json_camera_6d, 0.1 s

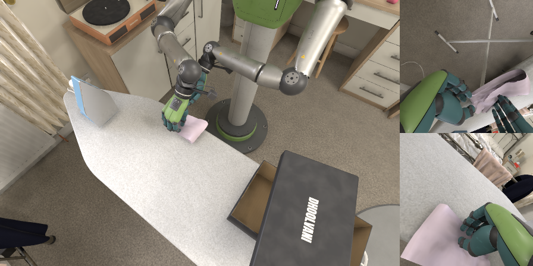R -76 -27 797, 2 45 89, -60 72 -35, 10, tips 15 35 124, 22 61 125, 4 59 125, -13 60 122, -27 62 110. L -54 -133 851, -60 73 -34, -2 -44 -90, 14, tips 15 -32 124, 21 -61 125, 4 -61 125, -13 -61 121, -27 -64 109. Camera 1588, -2 -46 -89
{"right": {"position": [-0.076, -0.027, 0.797], "rotation": [0.802, 0.524, -0.287, -0.597, 0.722, -0.349], "gripper": 0.010, "thumb": [0.015, 0.035, 0.124], "index": [0.022, 0.061, 0.125], "middle": [0.004, 0.059, 0.125], "ring": [-0.013, 0.060, 0.122], "little": [-0.027, 0.062, 0.110]}, "left": {"position": [-0.054, -0.133, 0.851], "rotation": [0.803, 0.530, -0.273, -0.016, -0.438, -0.899], "gripper": 0.014, "thumb": [0.015, -0.032, 0.124], "index": [0.021, -0.061, 0.125], "middle": [0.004, -0.061, 0.125], "ring": [-0.013, -0.061, 0.121], "little": [-0.027, -0.064, 0.109]}}

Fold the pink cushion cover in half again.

{"right": {"position": [-0.076, -0.027, 0.796], "rotation": [0.802, 0.524, -0.286, -0.597, 0.723, -0.347], "gripper": 0.011, "thumb": [0.015, 0.032, 0.125], "index": [0.021, 0.060, 0.125], "middle": [0.004, 0.059, 0.125], "ring": [-0.013, 0.060, 0.122], "little": [-0.027, 0.063, 0.110]}, "left": {"position": [-0.054, -0.133, 0.851], "rotation": [0.803, 0.530, -0.273, -0.016, -0.438, -0.899], "gripper": 0.014, "thumb": [0.015, -0.032, 0.124], "index": [0.021, -0.062, 0.125], "middle": [0.004, -0.061, 0.125], "ring": [-0.013, -0.062, 0.122], "little": [-0.028, -0.064, 0.109]}}
